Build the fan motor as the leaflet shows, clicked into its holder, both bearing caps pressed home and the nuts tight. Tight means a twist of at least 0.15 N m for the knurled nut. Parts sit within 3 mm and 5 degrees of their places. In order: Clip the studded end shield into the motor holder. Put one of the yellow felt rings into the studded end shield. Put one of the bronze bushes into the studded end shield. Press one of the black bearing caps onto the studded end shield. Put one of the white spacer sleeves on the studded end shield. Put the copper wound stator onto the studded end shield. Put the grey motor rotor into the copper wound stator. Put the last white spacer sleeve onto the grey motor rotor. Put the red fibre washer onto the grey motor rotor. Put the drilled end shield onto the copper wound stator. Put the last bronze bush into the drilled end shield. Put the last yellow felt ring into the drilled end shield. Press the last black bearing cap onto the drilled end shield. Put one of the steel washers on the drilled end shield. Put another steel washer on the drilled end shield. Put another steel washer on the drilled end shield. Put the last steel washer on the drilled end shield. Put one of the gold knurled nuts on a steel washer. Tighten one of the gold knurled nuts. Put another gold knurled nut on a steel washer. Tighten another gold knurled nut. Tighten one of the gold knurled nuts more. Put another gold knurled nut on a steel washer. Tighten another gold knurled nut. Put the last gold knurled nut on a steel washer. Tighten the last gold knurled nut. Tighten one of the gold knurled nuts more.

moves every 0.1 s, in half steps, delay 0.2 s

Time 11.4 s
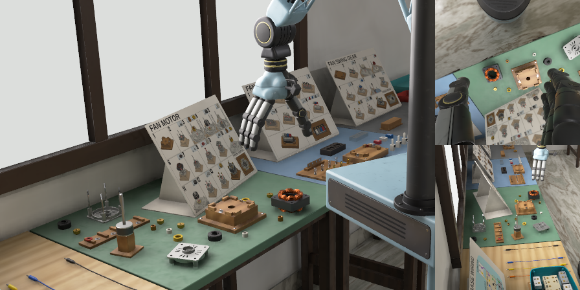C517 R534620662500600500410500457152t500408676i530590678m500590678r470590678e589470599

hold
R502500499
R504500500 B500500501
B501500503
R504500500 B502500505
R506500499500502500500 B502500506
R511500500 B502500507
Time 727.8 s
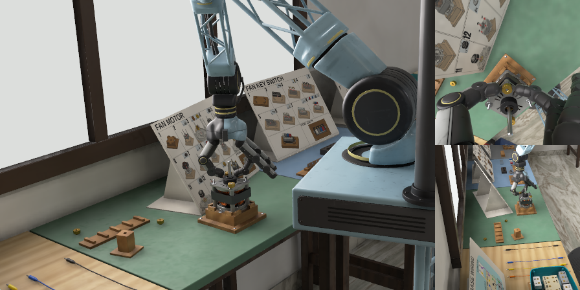C517 R500653679500600500600500502026t500474658i530624657m500524660r470625657e497495606

hold
R499500498500498500500
hold
hold
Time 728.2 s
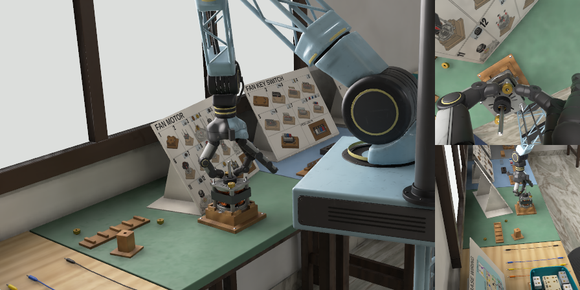C517 R500653679500600500597500525026t500474658i530624657m500524660r470625657e500494607

hold
hold
Rt500504500m500496500
R501502502t500506500m500495500
Rm500495500
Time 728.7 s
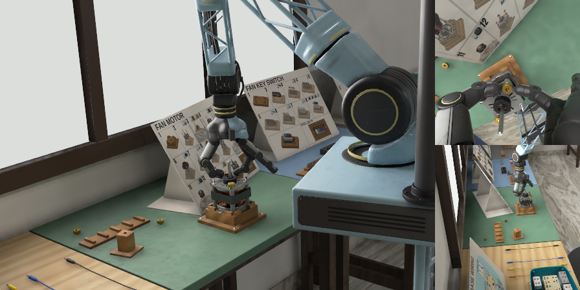C517 R500653679500600500597500525025t500475658i530624657m500523660r470625657e500493607

Rm500495500
Rt500503500m500495500
Rt500503500m500494500
Rt500504500m500494499
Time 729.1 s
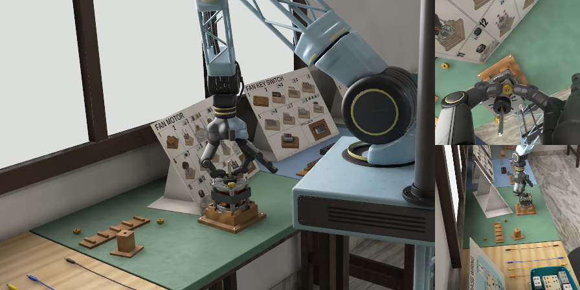C517 R500653680500600500597500525016t500479658i530624657m500518661r470625657e500494607

Rt500504500m500499499
Rt500505499
hold
Rt500505499
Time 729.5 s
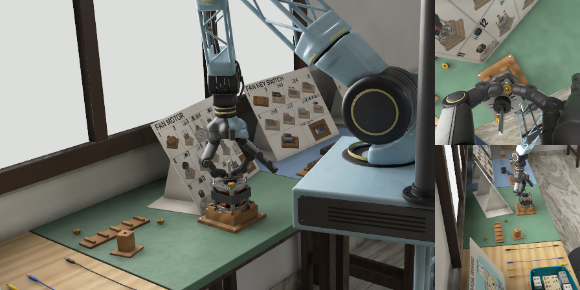C517 R500653680500600500597500525013t500481659i530624657m500517661r470625657e500493607

R502504499t500502498i500499501m500495497r500499501
R502506499500514500500t500507496i500495504m500486494r500495504
R502504499500540500500t500511493i500493506m500481489r500493506
R500502500500544500500i500492506m500481490r500493506
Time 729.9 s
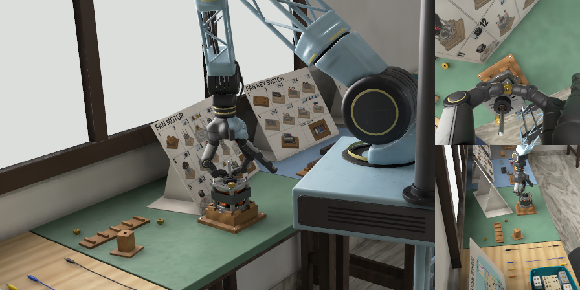C517 R500653680500600500598500521010t500482657i530623658m500515659r470623658e499494607

R500502500500524500500t500511494i500492506m500483491r500492506
Ri500492506r500492506
Rt500510496i500492505r500492506
Ri500492505r500492505
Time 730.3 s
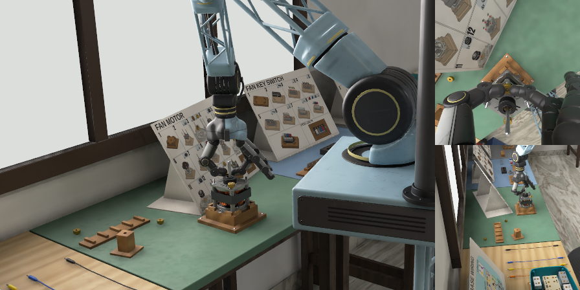C517 R500653680500600500600500501006t500484655i530613666m500513657r470613666e497495605

Ri500492505
Rt500507498i500496503m500488495r500499501
Rt500502500i500505497m500497499r500507496
R502502499t500498501i500510494m500501501r500509494
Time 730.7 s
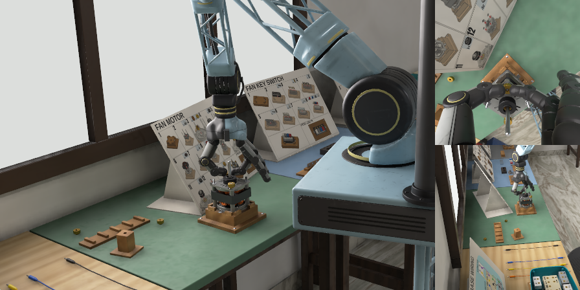C517 R500653680500600500600500501007t500484655i530604672m500514657r470607671e497495605

R500502500t500497501i500510493m500503501r500507495
R501500502t500497501i500507495m500502501r500505496
Rt500497501i500505496m500502500r500504496
R500500500500494500500t500495501i500506496m500505500r500505496
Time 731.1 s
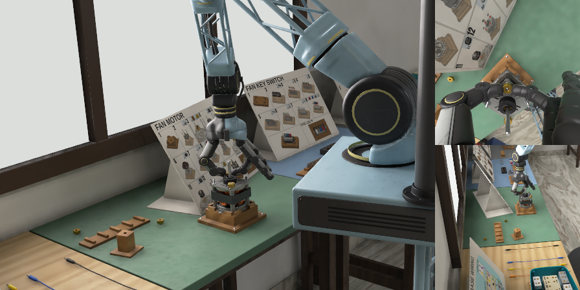C517 R500653680500600500600500501015t500480656i530614665m500518659r470615665e497495605

R500500500500470500500t500496501i500507495m500505501r500509492
R500500500500454500500t500497501i500505496
R500500500498466501500i500503497r500505496
Rt500499501r500505496
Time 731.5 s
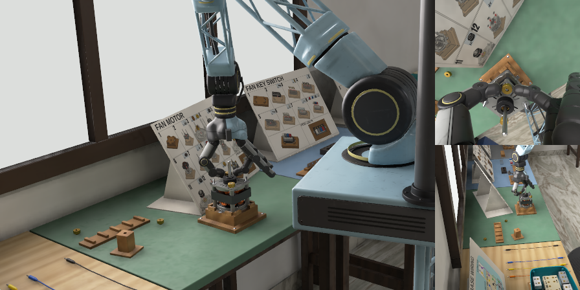C517 R501653680500600500597500523024t500475657i530622659m500523660r470619662e499494607

R500500500i500503497
Ri500505496r500504496
hold
Ri500503497
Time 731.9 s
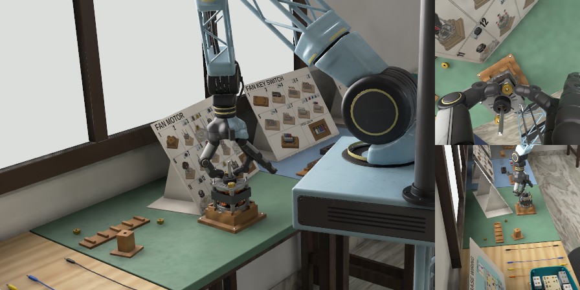C517 R500653680500600499597500525026t500474658i530622660m500523660r470623658e500494608

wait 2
Rt500502500m500498500
Rt500505500m500495500
R500502500t500505500
Rt500504500m500495500
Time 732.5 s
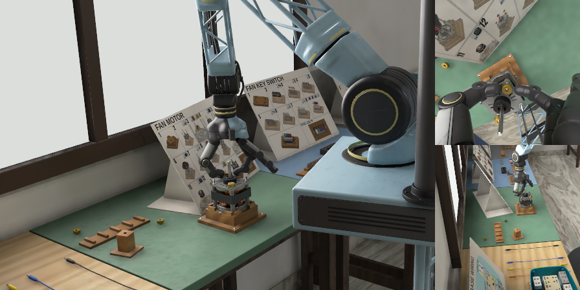C517 R500653680500600499597500525022t500476658i530625657m500521660r470625657e500494608

Rt500503500m500495500
Rt500503500m500495500
Rt500504500m500495500
Rt500504500m500500499
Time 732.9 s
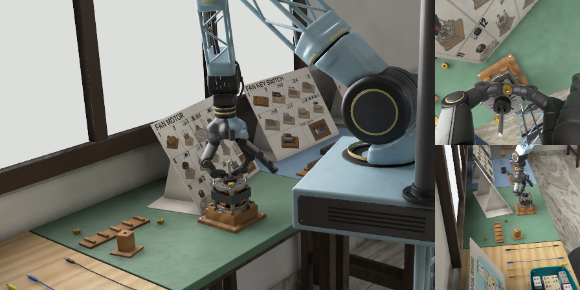C517 R500653680500600499597500525014t500479658i530625657m500517660r470625657e500494608

Rt500505499m500500499
Rt500505499
Rm500499500
Rt500502498i500499501m500495498r500499501
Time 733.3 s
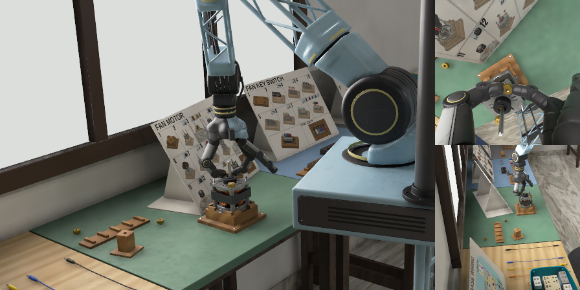C517 R500653680500600499597500525013t500482658i530625657m500518660r470625657e500494608

R503504501501508502500t500507496i500493506m500488494r500494505
R503504501501544502500t500511493m500481489r500493506
R502502499500576500500t500512493i500492506m500482490r500492506
R500504500500562500500i500492506r500492506
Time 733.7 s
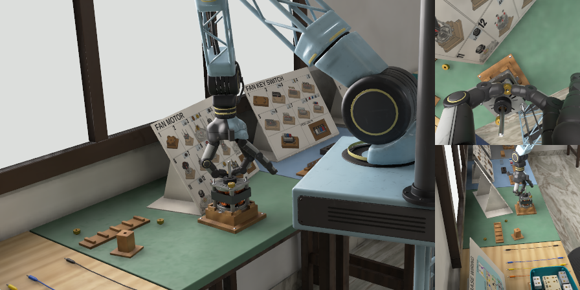C517 R500653680499600500599501512008t500483657i530620661m500513657r470620661e499494607

R500504500500528500500i500492506m500484492r500492506
Ri500492505r500492505
Ri500492505r500492505
Ri500492505r500492505
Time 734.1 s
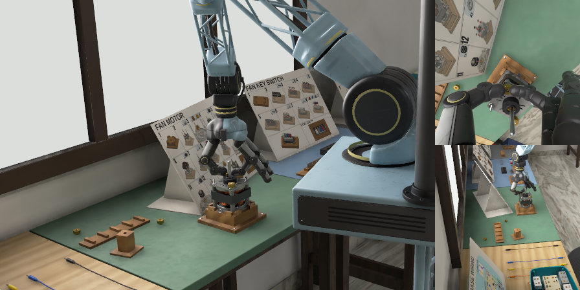C517 R500653680499600500599501483006t500484655i530610668m500514657r470610668e495496605

R502504495500500500500i500492505r500492505
R502504495t500506498i500500499m500490496r500499500
R502502495t500500501i500509494m500499501r500509494
Rt500498501i500512492m500502501r500512492
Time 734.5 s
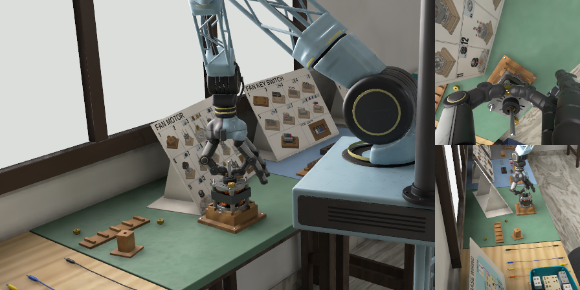C517 R500653680500600500599500484006t500484655i530602673m500514657r470602673e495497604

R500502496t500497501i500510494m500503501r500511493
R500502496t500496501i500508495m500504501r500508495
Rt500496501
R500500500500492500500t500496501i500505496m500504500r500505496
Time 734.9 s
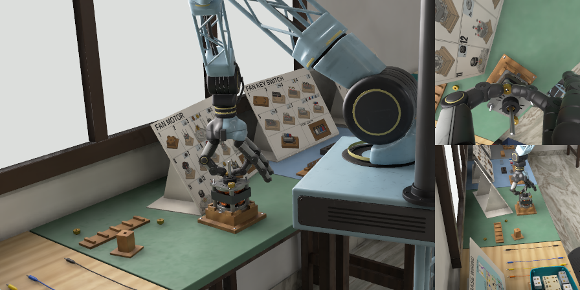C517 R500653680500600500599500484017t500479656i530617663m500519659r470617663e495496604

R500500500500470500500t500497501i500505496m500504501r500505496
R500500500500452500500t500497501i500505496r500505496
R500498500500446500500i500504497r500504497
R498498501500454500500i500502498r500502498
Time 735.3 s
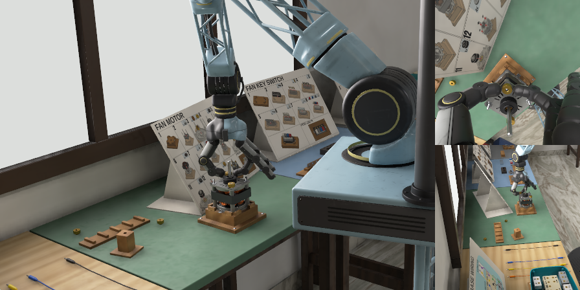C517 R501653680500600500600500509024t500475657i530623658m500523660r470623658e498495606

R500500500500474500500
Ri500502498r500501499
Rr500504496
hold
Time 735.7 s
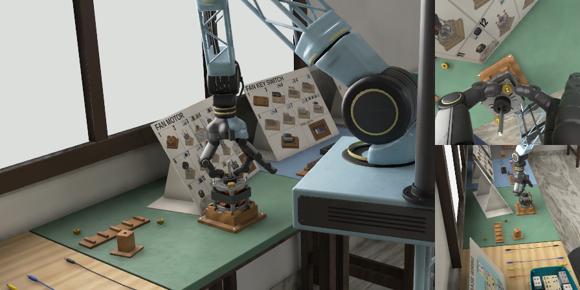C517 R500653680500600500597500525025t500474657i530622659m500523660r470622660e500493608

Rr500503497
Rr500504497
hold
Rr500502498
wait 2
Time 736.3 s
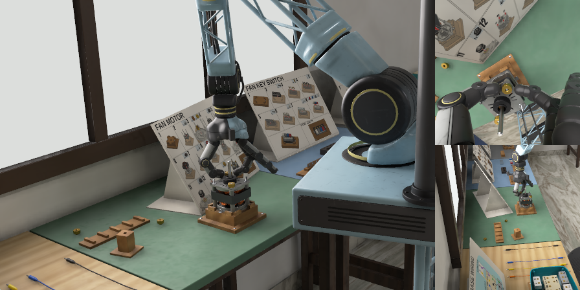C517 R500653680500600500597500525025t500474657i530622659m500523660r470625657e500493608

Rt500503500m500497500
Rt500505500m500495500
Rm500495500
Rt500504500m500495500
Rm500495500
R500502500t500503500m500495500
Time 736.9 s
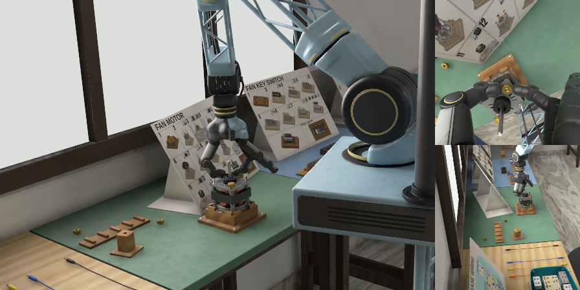C517 R500653680500600500597500525017t500478658i530622659m500519660r470625657e500493608

Rt500504500m500494500
Rt500504500m500499500
Rt500505500
Rt500501499m500496498
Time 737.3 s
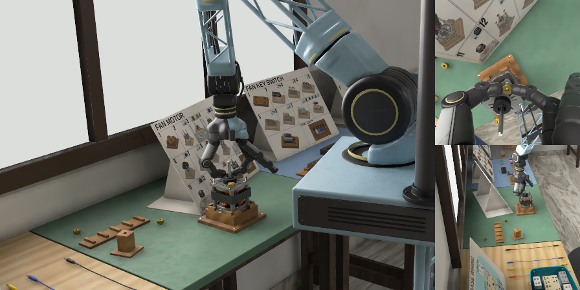C517 R500653679500600500597500525013t500480658i530622659m500516661r470625657e500493607

Rt500505496i500500499m500488494r500495504
R500504504t500509494i500496503m500481490r500493506
R499504503498506501500i500493506m500483491r500493506
R498504505500520500500t500510496i500494505m500483491r500492506
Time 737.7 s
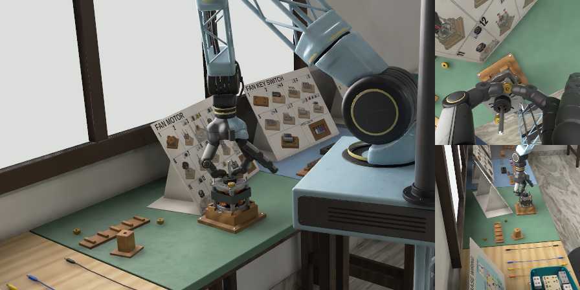C517 R501653679500600500597500525010t500481657i530620661m500514659r470622659e500493607

R497506508500526500500t500510495i500495503m500483490r500492506
R497504508500516500500t500509496i500496503m500483491r500492506
Rt500497503i500506495m500502503r500506495
Rt500501502i500511491m500495500r500510492
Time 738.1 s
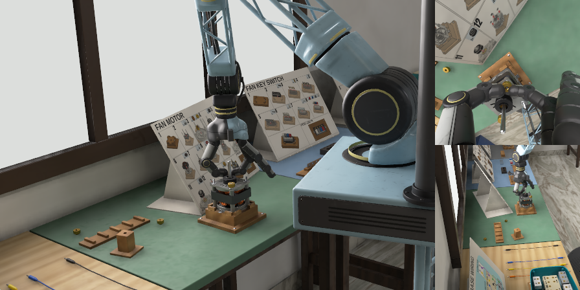C517 R501653678500600500599500512005t500484654i530611668m500512657r470613666e499494606

R498504510t500506499i500507495m500487494r500503498
Rt500512495i500502499m500479488r500492506e491512504
Ri500498501r500492506
R499504507t500505498i500499500m500488494r500499501
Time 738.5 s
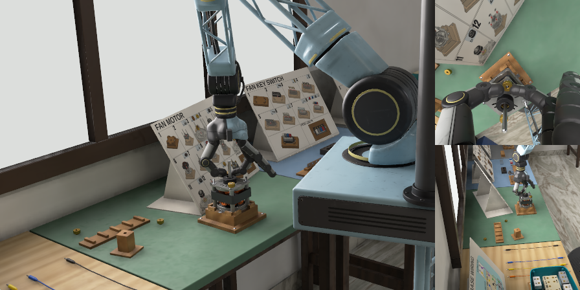C517 R501653679500600500599500512006t500483656i530617664m500512658r470618663e499494606

R500502509t500497501i500506495m500501499r500508494
Rt500491503i500510492m500510502r500512491
R499500507t500491503i500508493m500511502r500509492
Rt500493502m500508502
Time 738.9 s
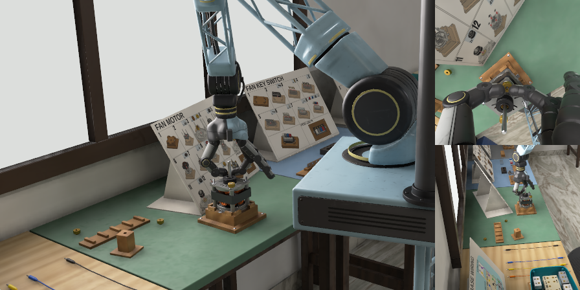C517 R501653679500600500599500512009t500482655i530619662m500514658r470617663e498494606

R501502502500498500500t500497501r500504497
R500500500500486500500r500503497
R499500498500474500500r500504496
R499500498500478500500r500502498
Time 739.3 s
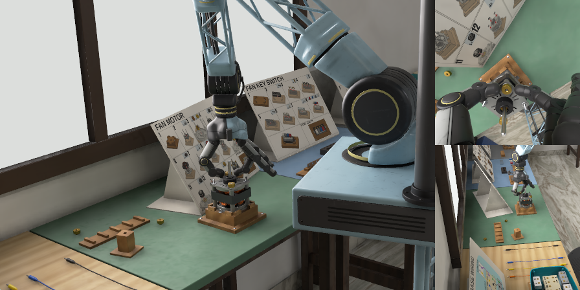C517 R501653680500600500599500513026t500474658i530624657m500524660r470623659e499494607

Rr500501499
hold
hold
hold
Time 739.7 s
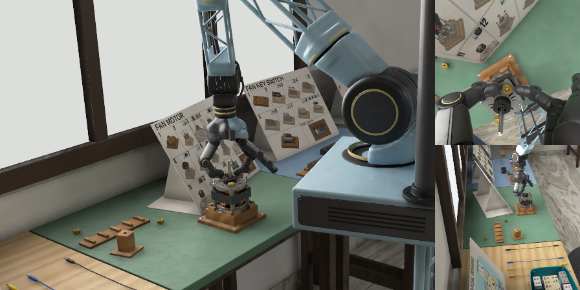C517 R500653679500600500597500525027t500474658i530624657m500524660r470625657e500494607

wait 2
R501500502t500504500m500497500
Rt500505500m500495500
Rt500505500m500495500
Rt500504500m500495500
Rt500503500m500495500
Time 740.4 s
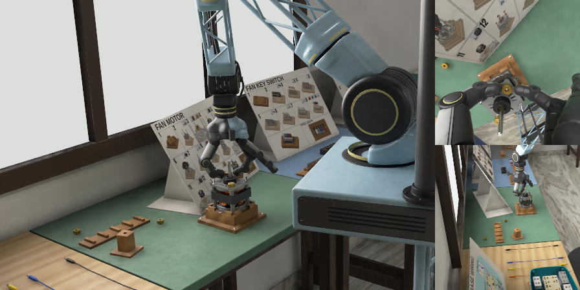C517 R500653680500600500597500525020t500477658i530624657m500521660r470625657e500494607

Rt500503500m500495500
R500502500t500504499m500495500
Rt500504499m500494500
Rt500505499m500498499
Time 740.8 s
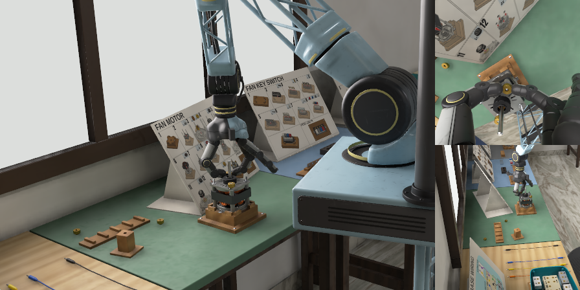C517 R500653680500600500597500525014t500479659i530624657m500516660r470625657e500494607

Rt500500499m500498499
Rt500503498i500498502m500492496r500498502
R502504499t500507496i500495504m500486493r500493506
R502504499500522500500t500510495i500493506m500482491r500493506
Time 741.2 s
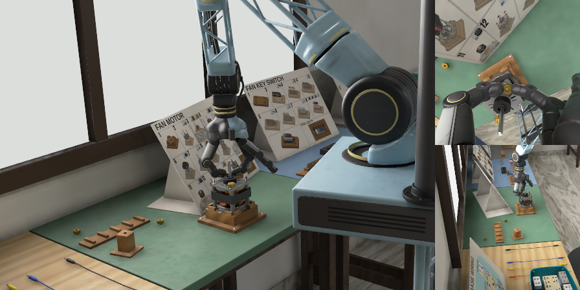C517 R500653680500600500597500525012t500480658i530624657m500516661r470624657e500494607

R500506500500560500500i500492506r500492506
R498506501500576500500i500492506r500492506
R497504499500550500500i500492506r500492506
R499506498i500492505r500492505
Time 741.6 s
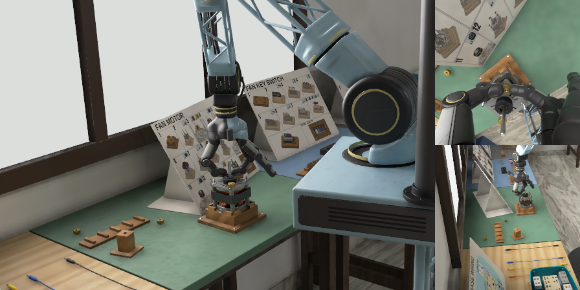C517 R501653680500600500600500498008t500482656i530616663m500513659r470616664e496496605

Ri500492505r500492505
R497506493i500492505r500492505
Ri500492505r500492505
Rt500506498i500495503m500489495r500496502
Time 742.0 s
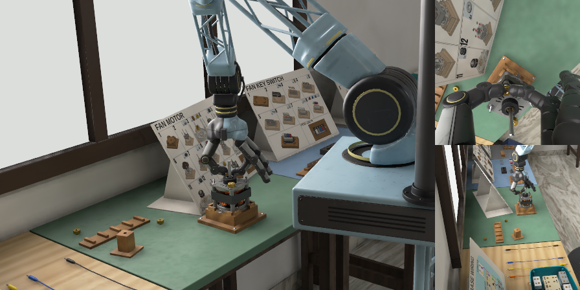C517 R501653681500600500599500483005t500483655i530607670m500511658r470606671e495497605

Rt500502500i500504498m500496498r500504497
R497502488t500499501i500511493m500502501r500511493
Rt500497501i500513492m500504501r500513492
R499502492t500496501i500510493m500503501r500510494
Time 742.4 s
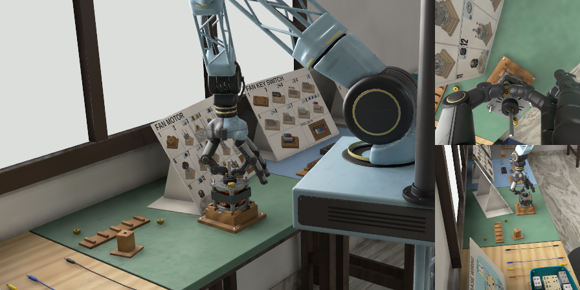C517 R501653681500600500599500484007t500483655i530604672m500513658r470604672e495497604

Rt500495501i500508495m500503500r500508495
Rt500494501i500507495m500505500r500506495
R500500500500484500500t500495501i500506495m500505500r500506495
R500498500500462500500t500497501i500504496m500504501r500506495
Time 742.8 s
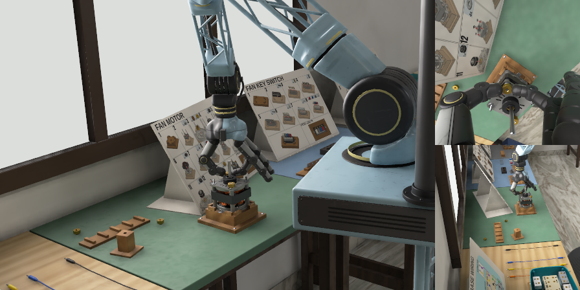C517 R500653679500600500599500484018t500477656i530618663m500519659r470617663e495497604

R501498502500448500500t500499501i500505496
R500500500500444500500r500502498
R498500501500460500500r500501499
Ri500504496
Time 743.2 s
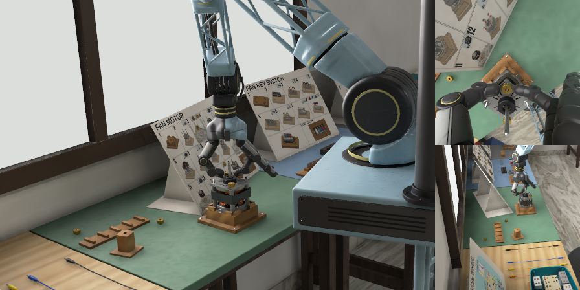C517 R500653680500600500599500513026t500474657i530621661m500523660r470624658e499494607

Rr500503497
hold
R502500499i500504496
hold
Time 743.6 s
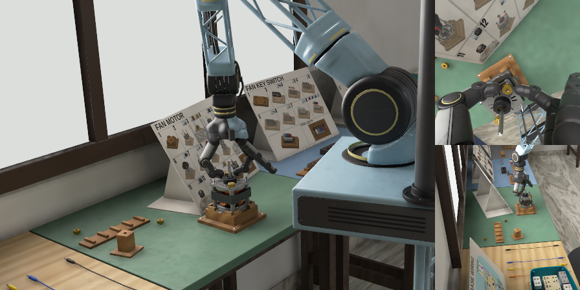C517 R500653680500600500597500525026t500474658i530622660m500523660r470622659e500494607

hold
Rt500501500i500503497m500499500r500502498
Rt500504500m500496500
Rt500505500m500495500
Rm500495500r500503497
Rt500504500m500495500
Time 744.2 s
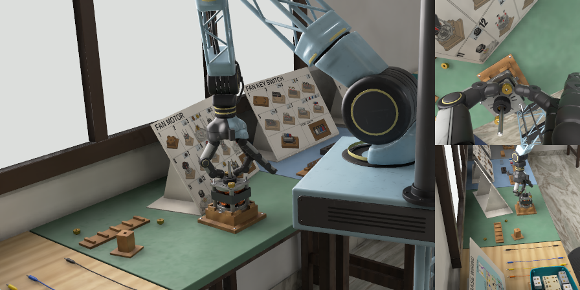C517 R500653680500600500597500525022t500476658i530621660m500521660r470621660e500494607

Rm500495500
R500502500t500504500m500495500
Rt500504500m500494500
Rt500504500m500499500
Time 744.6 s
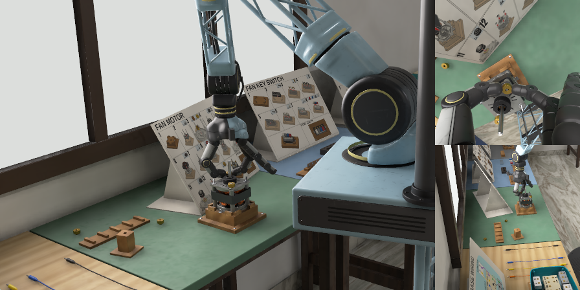C517 R500653680500600500597500525014t500479658i530621661m500517661r470621661e500494607

Rt500505499
Rt500500499m500497498
Rt500504497i500502498m500490495r500502498
R503506501t500507496i500499501m500484492r500498501
